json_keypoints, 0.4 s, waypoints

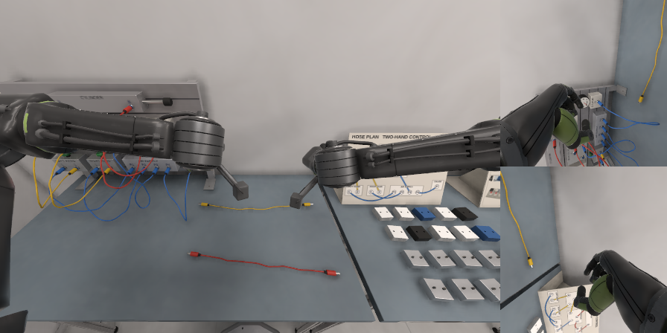R 479 -224 1101, 29 -64 -71, 91 41 -1, 13, tips 17 27 107, 17 67 108, 6 43 74, -10 41 65, -21 39 59. L 456 139 1163, 31 64 -71, -90 44 1, 13, tips 18 -27 107, 17 -67 108, 6 -44 74, -10 -40 66, -21 -39 59. Base. Head 0 40. Camera 108 0 1440, 76 0 -65, 0 -100 0
{"right": {"points": [444.6, -147.2, 1186.2, 464.0, -231.2, 1101.1, 493.8, -217.7, 1100.9], "thumb": [17.3, 27.3, 106.5], "index": [17.2, 66.8, 108.0], "middle": [5.9, 43.2, 74.2], "ring": [-10.2, 40.7, 65.4], "little": [-21.1, 38.7, 59.1]}, "left": {"points": [419.4, 62.8, 1248.0, 441.4, 146.5, 1163.3, 471.1, 131.9, 1163.0], "thumb": [17.5, -27.3, 106.6], "index": [17.3, -67.1, 108.0], "middle": [6.4, -43.7, 74.1], "ring": [-10.1, -40.4, 65.7], "little": [-21.0, -38.7, 59.3]}, "base": [0.0, 0.0, 0.000], "head": [-0.001, 0.700]}

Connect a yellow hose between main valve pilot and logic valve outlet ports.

{"right": {"points": [498.8, -157.1, 1080.0, 501.1, -243.2, 994.9, 533.2, -236.1, 994.9], "thumb": [17.3, 27.1, 106.6], "index": [16.9, 66.8, 107.9], "middle": [5.8, 43.3, 74.1], "ring": [-10.2, 40.7, 65.1], "little": [-20.9, 38.7, 59.1]}, "left": {"points": [487.8, 61.1, 1108.8, 493.8, 147.6, 1024.2, 525.5, 139.1, 1024.1], "thumb": [17.6, -26.5, 106.4], "index": [17.7, -67.4, 108.1], "middle": [6.4, -43.5, 73.8], "ring": [-10.2, -40.5, 65.6], "little": [-20.8, -38.6, 59.2]}, "base": [0.0, -0.1, 0.000]}
